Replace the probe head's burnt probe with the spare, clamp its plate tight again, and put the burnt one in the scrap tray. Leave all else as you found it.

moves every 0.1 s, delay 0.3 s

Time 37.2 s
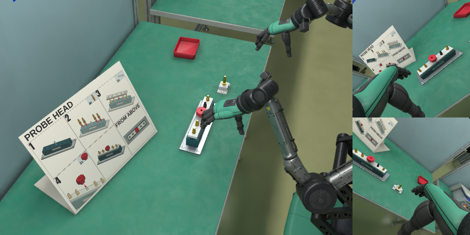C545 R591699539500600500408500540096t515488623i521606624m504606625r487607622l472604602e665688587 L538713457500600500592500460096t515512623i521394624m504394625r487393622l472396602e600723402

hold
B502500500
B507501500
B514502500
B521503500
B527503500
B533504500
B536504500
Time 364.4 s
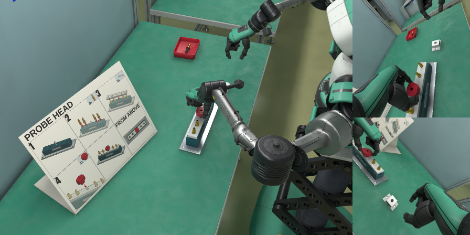C545 R560718557500600500400500506019t515523624i515571626m506543574r490541566l479539559e653679607 L524733495500600500534500406020t516477624i514430625m507455563r490458556l478458551e558674393

L500499500500504500500
L501499500500504500500
L501499500500504500500
L501499500500504500500t500466487r499499500
L501499500500504500500
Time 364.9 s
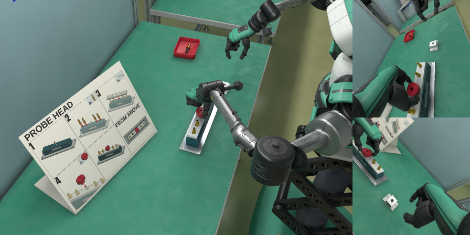C545 R560718557500600500400500506019t515523624i515571626m506543574r490541566l479539559e653679607 L523733495500600500529500404020t517477624i514430625m507455563r490458556l478458551e558675393

L501499500500504500500
L501499500500504500500
L501499500500504500500t498467488
L501499500500504500500
hold
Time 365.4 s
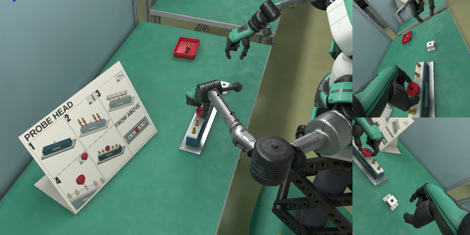C545 R560718557500600500400500506019t515523624i515571626m506543574r490541566l479539559e653679607 L523733495500600500523500403020t519476624i514430625m507455563r490457556l478458551e558675393

L501499500500502500500
L501499500500502500500t496467488i506535486
hold
L501499500500502500500
hold
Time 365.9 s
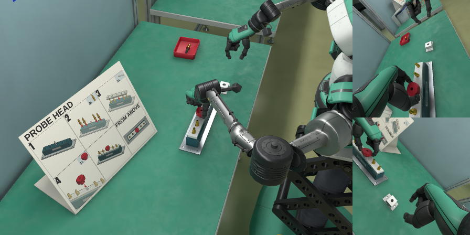C545 R560718557500600500400500506019t515523624i515571626m506543574r490541566l479539559e653679607 L523733495500600500519500402019t519476624i514430625m507455563r489457556l478458551e558676393

L501499500500502500500
L501499500500503500500
hold
Lt495467488
L501499500500502500500
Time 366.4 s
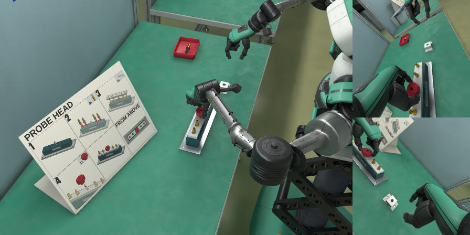C545 R560718557500600500400500506019t515523624i515571626m506543574r490541566l479539559e653679607 L523733495500600500518500402020t519476624i516430625m507455563r489457556l478458551e558676393

hold
L500499500500503500500
hold
hold
L501499500500502500500
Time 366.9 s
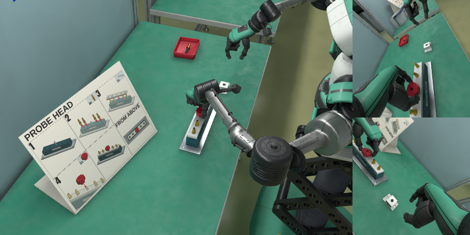C545 R560718557500600500400500506019t515523624i515571626m506543574r490541566l479539559e653679607 L524733495500600500516500401020t518477624i516430625m507455563r489457556l478458551e558676393

L501499500500503500500
Lt494467488
L500499500500502500500
L500499500500502500500
L500499500500503500500
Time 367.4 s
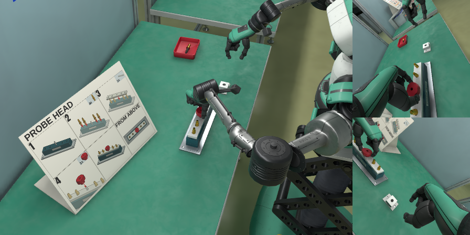C545 R560718557500600500400500506019t515523624i515571626m506543574r490541566l479539559e653679607 L524733495500600500513500401020t518477624i516430625m507455563r489457556l478458551e557676394

hold
hold
L501499500500502500500
L501499500500503500500
hold
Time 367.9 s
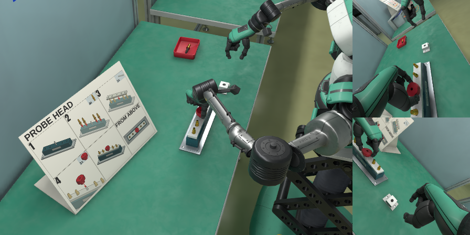C545 R560718557500600500400500506019t515523624i515571626m506543574r490541566l479539559e653679607 L524733495500600500511500401020t517477624i516430625m507455563r489457556l478458551e557676394

L500499500500502500500
L500499500500502500500
L500499500500503500500
Le499498502
L500500500500503500500
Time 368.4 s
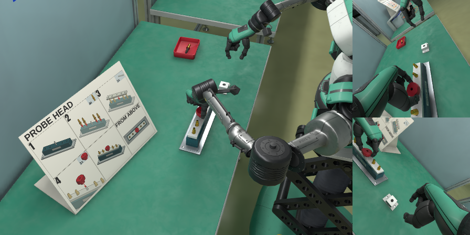C545 R560718557500600500400500506019t515523624i515571626m506543574r490541566l479539559e653679607 L524733495500600500509500400020t517477624i516430625m507455563r489457556l478458551e557676394

hold
hold
L501500500500502500500
L501500500500503500500
L501500500500504500500
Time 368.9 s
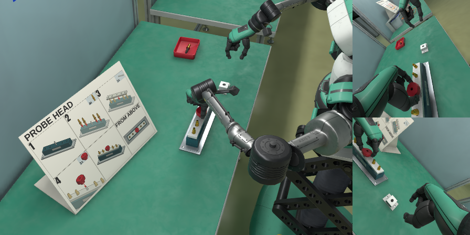C545 R560718557500600500400500506019t515523624i515571626m506543574r490541566l479539559e653679607 L523733495500600500507500400020t517477624i516430625m507455563r489457556l478458551e557676394

L500500500500504500500
L500500500500505500500
L500500500500505500500t494467487
L500499500500505500500
L501499500500505500500
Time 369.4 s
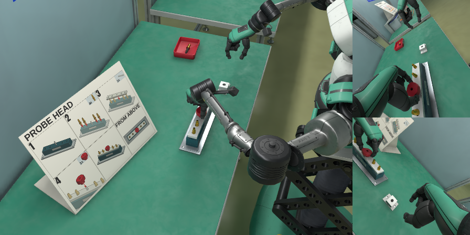C545 R560718557500600500400500506019t515523624i515571626m506543574r490541566l479539559e653679607 L524733495500600500503500400020t517477624i516430625m507455563r489457556l478458551e557676395

L501499500500505500500
L500499500500505500500
L500500500500499500500
hold
hold
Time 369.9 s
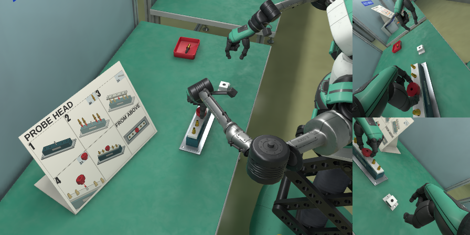C545 R560718557500600500400500506019t515523624i515571626m506543574r490541566l479539559e653679607 L524733495500600500497500400020t517477624i516430625m507455563r489457556l478458551e556677395

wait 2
L500499500500503500500
L500499500500504500500
L500500500500504500500
L500500500500504500500
L501500500500504500500
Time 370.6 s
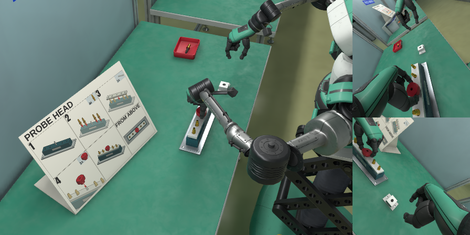C545 R560718557500600500400500506019t515523624i515571626m506543574r490541566l479539559e653679607 L524733495500600501498501400020t516477624i516430625m507455563r489457556l478458551e556677395

L501500500500505500500
L500500500500505500500
L500499500500505500500
L500499500500504500500
L500500500500505500500
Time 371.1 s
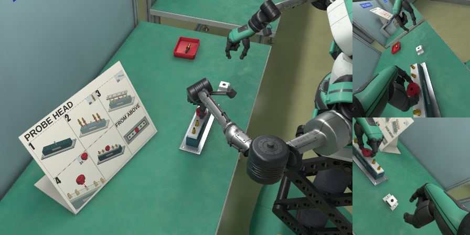C545 R560718557500600500400500506019t515523624i515571626m506543574r490541566l479539559e653679607 L524733495500600501494501400020t516477624i516430625m507455563r489457556l478458551e556677396

L500499500500505500500
L500499500500505500500
hold
L501499500500503500500
hold
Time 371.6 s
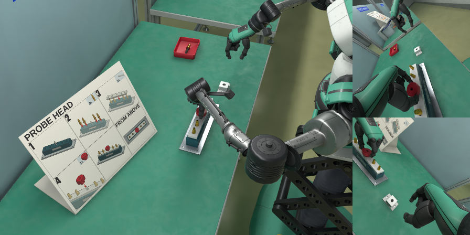C545 R560718557500600500400500506019t515523624i515571626m506543574r490541566l479539559e653679607 L524733495500600501488501401020t516477624i516429625m507455563r489457556l478458551e555678396

hold
L500499500500503500500
hold
hold
L501499500500503500500
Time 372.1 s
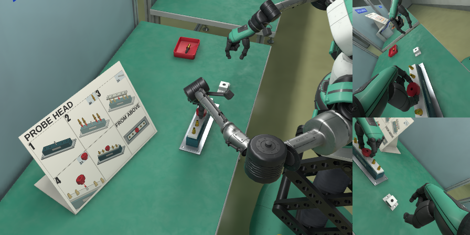C545 R560718557500600500400500506019t515523624i515571626m506543574r490541566l479539559e653679607 L524733495500600501485501401020t516477624i516429625m507455563r489457556l478458551e555678397

hold
hold
L500499500499502500500
L501500500499503500500
hold
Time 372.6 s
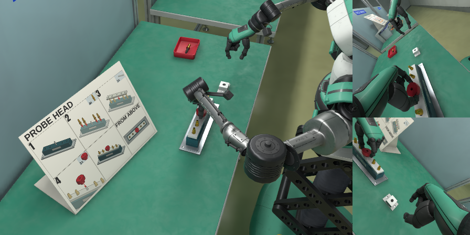C545 R560718557500600500400500506019t515523624i515571626m506543574r490541566l479539559e653679607 L524733495500600501483501401020t516477624i516430625m507455563r489457556l478458551e555678397

L500499500500503500500
hold
L500499500500503500500
hold
hold
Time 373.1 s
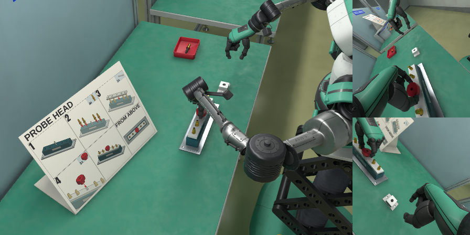C545 R560718557500600500400500506019t515523624i515571626m506543574r490541566l479539559e653679607 L524733495500600500482500402020t516477624i516429625m507455563r489457556l478458551e555678398

L501499500500502500500
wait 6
Lt496483496i502519495
Lt500501500i500501500
Li501499500
L501499500t500501500i501499500
Lt499501500i500498500
Lt499502500i500498500
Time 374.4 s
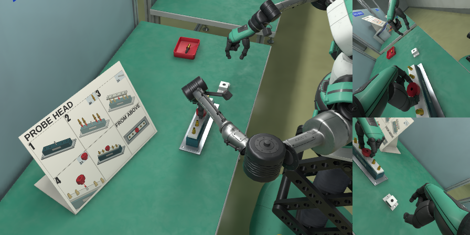C545 R560718557500600500400500506019t515523624i515571626m506543574r490541566l479539559e653679607 L524733495500600500480500402021t517478624i515429625m507455563r489457556l478458551e555678398

Lt499506500i500494500m500501504r500500503l501502502
Lt499505500i500496500m500501506r500501504l500501503
Lt499502500i499499500m500500506r501503505l501502505
Lm499500506r500502505l500501504
Lm499501505r500501505
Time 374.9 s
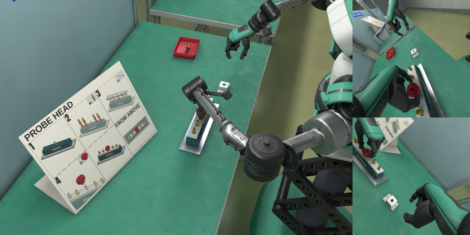C545 R560718557500600500400500506019t515523624i515571626m506543574r490541566l479539559e653679607 L524733495500600500479500402029t516483624i516423626m507456565r490458558l478459552e555678398

Lm500501504r500499503l500500502
Lr500500502
Ll501500502
Lr500500501
hold
Ll500501501
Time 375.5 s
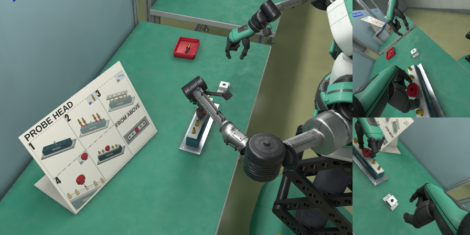C545 R560718557500600500400500506019t515523624i515571626m506543574r490541566l479539559e653679607 L524733495500600500479500402029t515484624i515423626m506457574r490460566l479460559e555678398

hold
L499500500
hold
L500500500
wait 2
L500495499
L500490499
L500484500
L501482501
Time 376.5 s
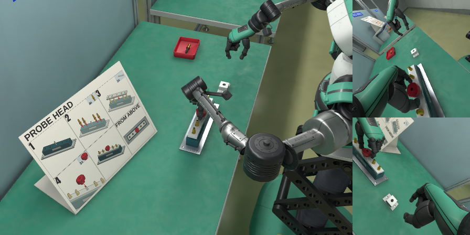C545 R560718557500600500400500506019t515523624i515571626m506543574r490541566l479539559e653679607 L524733495500600500479500402029t515484624i515423626m506457574r490460566l478461560e554678398

L501483500
L501487500e500493501
L500492500
hold
hold
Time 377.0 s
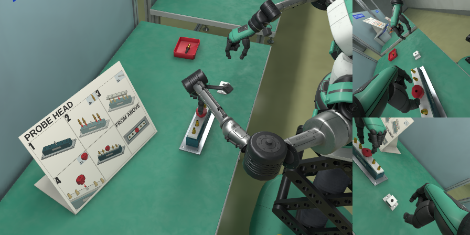C545 R560718557500600500400500506019t515523624i515571626m506543574r490541566l479539559e653679607 L524725495500600500479500402029t515484624i515423626m506457574r490460566l478461560e555677398

hold
L500497499500498500500t500505500i500495500
L500495498500495500500t500510500i500489500
L500493497500493501500t500515500i500484500
L501492496500492500500t500517500i500483500
L501490496500490500500t500517499i500484498
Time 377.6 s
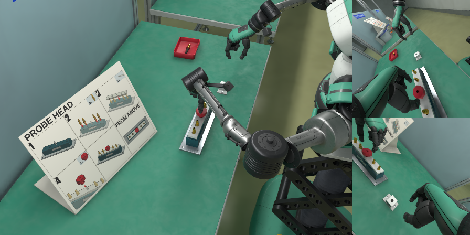C545 R560718557500600500400500506019t515523624i515571626m506543574r490541566l479539559e653680607 L524723495500600500480500402034t515487624i515420626m506457574r490460566l478461560e555675398

L501489496500489500500t500512498i501489497
L500489494500488500500i500494498
L500490491500487500500t500503499
L500492489500486500500
L501495487500485500500
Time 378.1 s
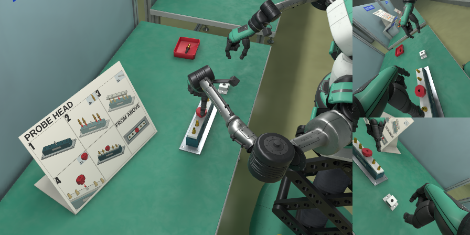C545 R560718557500600500400500506019t515523624i515571626m506543574r490541566l479539559e653680607 L524718492500600500499500400070t515511623i515395624m506457574r490460566l478461560e558673393

L501496485500484500500
L501497484500484500500
L501497484500484500500
L501498484500484500500
L501498483500483500500e513501486
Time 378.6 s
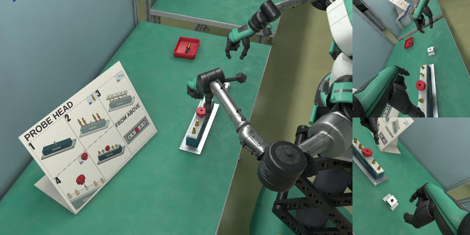C545 R560718557500600500400500506019t515523624i515571626m506543574r490541566l479539559e653680607 L524716486500600500522500403072t515513623i515394623m506457574r490460566l478461560e562673387

L501498483500483500500e512501487
L501497483499483500500e512501488
L502498483499483500500e511504491
L501497484500483500500e511504491
L501498484500484500500e510504492
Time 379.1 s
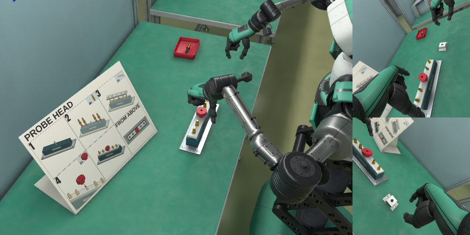C545 R560718557500600500400500506019t515523624i515571626m506543574r490541566l479539559e653679607 L524715478500600501549501413072t515513623i515394623m506457574r490460566l478461560e569674380

L501498484500484500500e509503493
L501498485500485500500
L501498486500486500500
L500498487499487500500
L501498488499487500500
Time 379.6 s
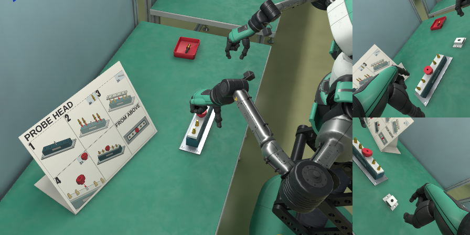C545 R560718557500600500400500506019t515523624i515571626m506543574r490541566l479539559e653679607 L525714470500600501572501431072t515513623i515394623m506457574r490460566l478461560e575676375

L501499488499488500500
L501499489500489499500
L500499491500491499500
L500499492500492500500
L500499493499494500500
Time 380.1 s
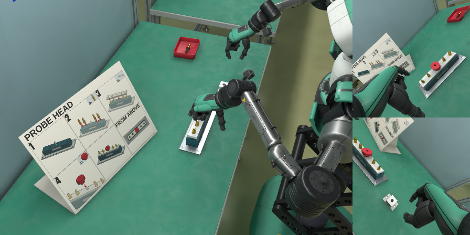C545 R560718557500600500400500506019t515523624i515571626m506543574r490541566l479539559e653679607 L525713464499600500586500449072t515513623i515394623m506457574r490460566l478461560e578678373

L501499496500496500500
hold
hold
hold
hold
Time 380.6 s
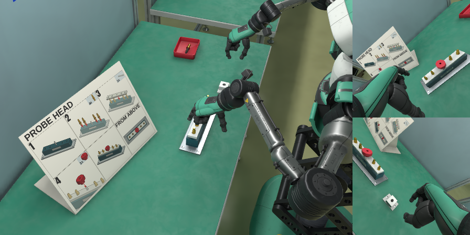C545 R560718557500600500400500506019t515523624i515571626m506543574r490541566l479539559e653679607 L525713460500600500591500459072t515513623i515394623m506457574r490460566l478461560e579678372

hold
hold
L500500500
hold
hold
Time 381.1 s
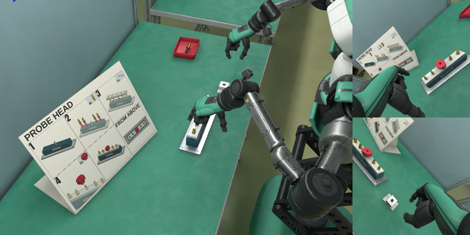C545 R560718557500600500400500506019t515523624i515571626m506543574r490541566l479539559e653679607 L525713460500600500591500459072t515513623i515394623m506457574r490460566l478461560e579678372

hold
hold
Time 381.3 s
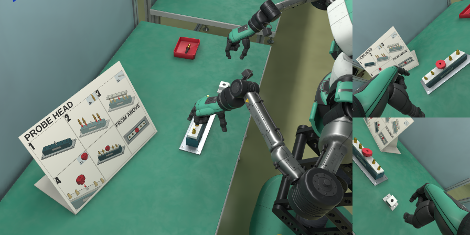C545 R560718557500600500400500506019t515523624i515571626m506543574r490541566l479539559e653679607 L525713460500600500591500458072t515513623i515394623m506457574r490460566l478461560e579678372

hold
hold
hold
hold
hold
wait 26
done
